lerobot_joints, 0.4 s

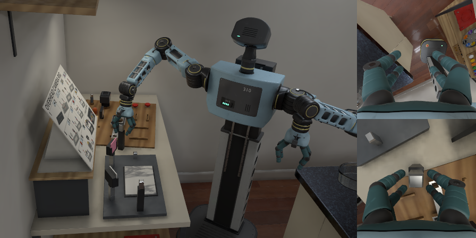R joints 62 124 -95 119 -84 45 -112, 257 -524 98, 23 5 -97, 22 -98 0, 42, tips 19 -29 131, 19 29 131, -19 29 131, -19 -29 131. L joints 82 78 -61 126 -78 108 -41, 361 300 300, 0 0 -100, 0 -100 0, 60, tips 19 38 131, 19 -38 131, -19 -37 131, -19 38 131. Torso joints 727. Base. Camera 1510 353 978, -81 -37 -46, -46 89 9
{"right_j1.pos": 62.0, "right_j2.pos": 124.3, "right_j3.pos": -95.1, "right_j4.pos": 118.9, "right_j5.pos": -83.5, "right_j6.pos": 44.9, "right_j7.pos": -112.5, "right_grip.pos": 37, "right_thumb_x.pos": 18.8, "right_thumb_y.pos": -29.2, "right_thumb_z.pos": 131.2, "right_index_x.pos": 18.6, "right_index_y.pos": 28.6, "right_index_z.pos": 130.9, "right_middle_x.pos": -18.6, "right_middle_y.pos": 28.8, "right_middle_z.pos": 131.3, "right_ring_x.pos": -18.6, "right_ring_y.pos": -28.8, "right_ring_z.pos": 131.4, "left_j1.pos": 82.4, "left_j2.pos": 78.3, "left_j3.pos": -60.7, "left_j4.pos": 125.9, "left_j5.pos": -78.0, "left_j6.pos": 108.3, "left_j7.pos": -40.9, "left_grip.pos": 54, "left_thumb_x.pos": 18.6, "left_thumb_y.pos": 38.4, "left_thumb_z.pos": 130.8, "left_index_x.pos": 18.6, "left_index_y.pos": -38.0, "left_index_z.pos": 131.0, "left_middle_x.pos": -18.6, "left_middle_y.pos": -37.4, "left_middle_z.pos": 131.2, "left_ring_x.pos": -18.6, "left_ring_y.pos": 37.6, "left_ring_z.pos": 131.0, "t1.pos": 727.3, "forward.pos": 0.0, "left.pos": 0.0, "turn_left.pos": 0.0}

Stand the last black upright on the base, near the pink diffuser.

{"right_j1.pos": 61.5, "right_j2.pos": 122.9, "right_j3.pos": -96.9, "right_j4.pos": 118.0, "right_j5.pos": -84.7, "right_j6.pos": 42.7, "right_j7.pos": -112.0, "right_grip.pos": 38, "right_thumb_x.pos": 18.8, "right_thumb_y.pos": -29.3, "right_thumb_z.pos": 131.2, "right_index_x.pos": 18.6, "right_index_y.pos": 28.1, "right_index_z.pos": 130.9, "right_middle_x.pos": -18.6, "right_middle_y.pos": 29.0, "right_middle_z.pos": 131.3, "right_ring_x.pos": -18.6, "right_ring_y.pos": -29.0, "right_ring_z.pos": 131.4, "left_j1.pos": 82.4, "left_j2.pos": 78.3, "left_j3.pos": -60.7, "left_j4.pos": 125.9, "left_j5.pos": -78.0, "left_j6.pos": 108.3, "left_j7.pos": -40.9, "left_grip.pos": 54, "left_thumb_x.pos": 18.6, "left_thumb_y.pos": 38.7, "left_thumb_z.pos": 130.8, "left_index_x.pos": 18.6, "left_index_y.pos": -37.3, "left_index_z.pos": 130.5, "left_middle_x.pos": -18.6, "left_middle_y.pos": -37.7, "left_middle_z.pos": 131.2, "left_ring_x.pos": -18.6, "left_ring_y.pos": 38.0, "left_ring_z.pos": 131.0, "t1.pos": 727.3, "forward.pos": 0.0, "left.pos": 0.0, "turn_left.pos": 0.0}
